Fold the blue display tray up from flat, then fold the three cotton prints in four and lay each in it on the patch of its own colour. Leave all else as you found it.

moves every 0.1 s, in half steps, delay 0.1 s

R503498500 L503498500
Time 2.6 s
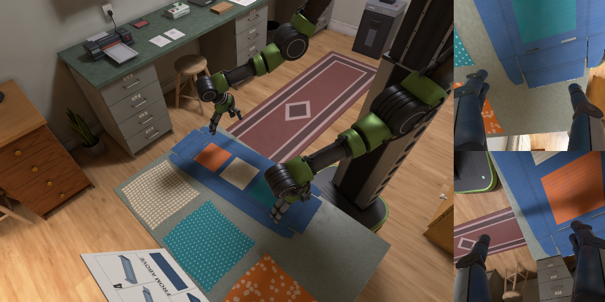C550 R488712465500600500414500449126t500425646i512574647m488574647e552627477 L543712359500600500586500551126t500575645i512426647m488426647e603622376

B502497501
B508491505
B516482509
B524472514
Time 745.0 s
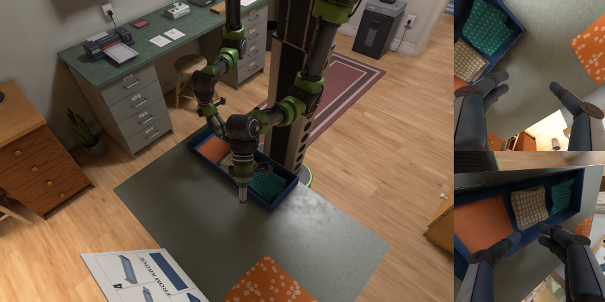C550 R481704442534583456551444434028t500477645i512522646m488522646e497663540 L503690363500600501492502400066t500542645i512459647m488459647e557661444

hold
R480506498497508500500t500499500i500501500m500501500 L484510506503484503500t500491501i500508500m500508500
R461508494496518501500 L467518510507470505500t500488501i500512500m500512500
R444510490493526501500 L452524512509458508500t500488500i500512500m500512500
R440510488493530501500 L448528513511454507500t500489500i500512500m500512500
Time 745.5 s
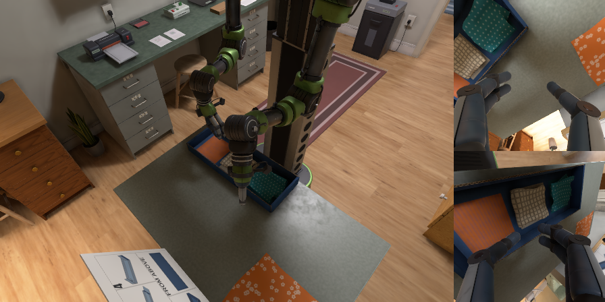C550 R478704441532582453547443433030t500476645i512523646m488523647e497662539 L500691364498600503501503400049t500533646i512467647m488467647e555660442

R437510488492530499500 L446528514511452507500t500492498i500506499m500506499
R440510488492530499500 L446528514511452507500t500497500m500503500
R440510488493530501500 L446528514511452507500t500494499i500505499m500504499
R440510488491532502500 L448528513511452507500t500486495i500512497m500512497
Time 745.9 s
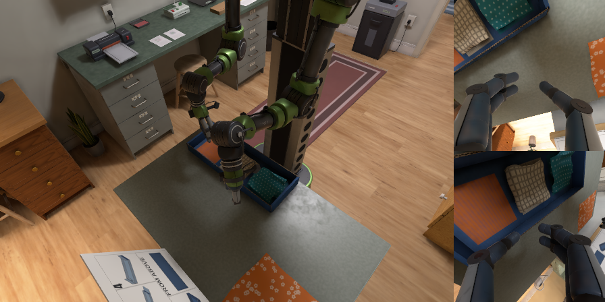C550 R468706439524580445536440428030t500476645i512523646m488523647e496662538 L491696366493599508527510404033t500525645i512475646m488475646e549659438

R440510488491532502500 L448528513511452507500t500497500i500502500m500503500
R438510489493532501500 L446528514509452508500t500504501i500498501m500499501
R438510489492530499500 L448528516509454508500t500508503
R438510489492530499500 L448528516509454508500
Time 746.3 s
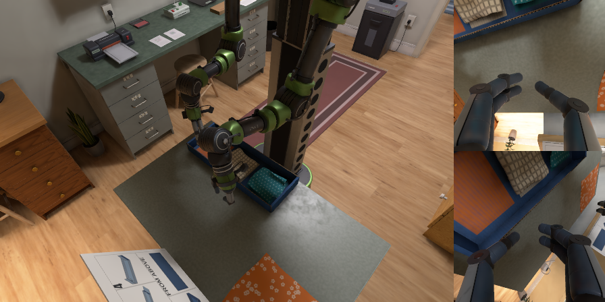C550 R458707436513578438523437426030t500476645i512523646m488523647e495662536 L483700368486598511550517415025t500521645i512479646m488479646e543656435

R440510488492530499500 L448528516512454508500
R440510488493532501500 L446526514512452508500
R444510490496530498500 L448528513512452508500
R445510491499530496500 L448528513511452507500
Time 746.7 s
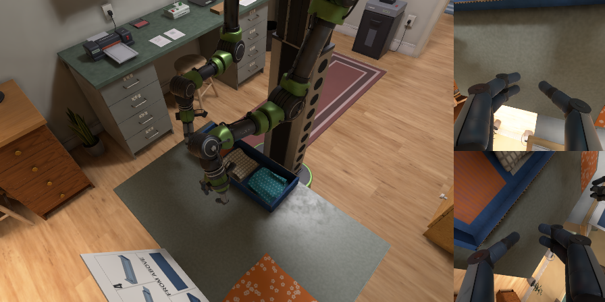C550 R448708433501575434509434426030t500476645i512523646m488523647e493662534 L473705370478597513571525435029t500524646i512477647m488478646e537654432

R448508492501530492500 L449528514511452507500
R449508493504530489500 L448528516511452507500
R451508495505528488500 L448526516509452508500
R452508496507528486500 L449526517509454508500
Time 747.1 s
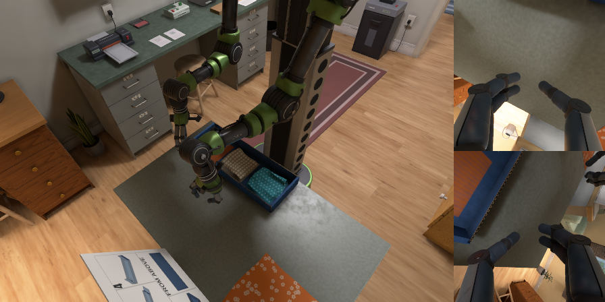C550 R440709432495575435495434425030t500476645i512523646m488523647e489661529 L466709372472595512584531454029t500524646i512477647m488478646e532651429

R452508496507528486500 L453520519511454509500
R452508496507528486500 L458516525512452508500
R452506496507528486500 L462510530512452508500
R452508496507528486500 L465506533511452507500
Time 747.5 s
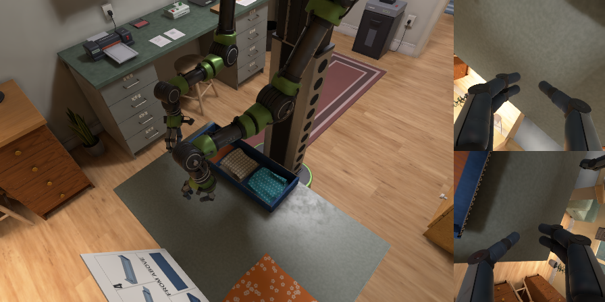C550 R433711431491578439479438424030t500476645i512523646m488523647e484660523 L458712374465593509591537480029t500524646i512477647m488478646e529649427

R451508495507528486500 L466506534511454507500
R451508495505528488500 L466504534511454507500
R451506495505528488500 L468504533512452508500
R454506495505528488500 L468504533512452508500
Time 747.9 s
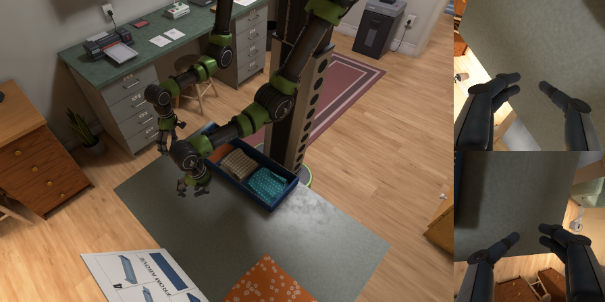C550 R425712430487581443463443427030t500476645i512523646m488523647e478658518 L453713379460591505591540506029t500524646i512477647m488478646e527648428

R452506493507528486500 L466504534512452508500
R454508495505528485500 L466504534512454508500
R451508495507528486500 L466504534509454508500
R451508495507528486500 L466504534509452508500
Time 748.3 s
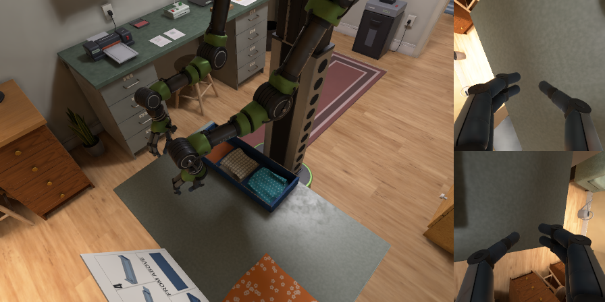C550 R417713428485584448446449433030t500476645i512523646m488523647e471655513 L447714385455589498583543535029t500524646i512477647m488478646e527649430

R451506495505528488500 L466504534511452507500
R455506496505526488500 L468504533512454508500
R467504499502518490500 L477502525508468506500
R482504500
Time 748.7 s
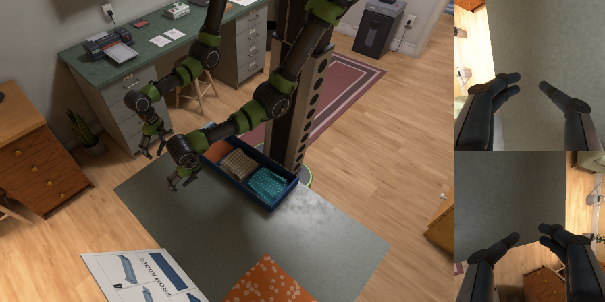C550 R409714427484587453433455440030t500476645i512523646m488523647e465651508 L442714389453588491570543557029t500524646i512477647m488478646e527649432

R491502502500504497500
hold
hold
hold
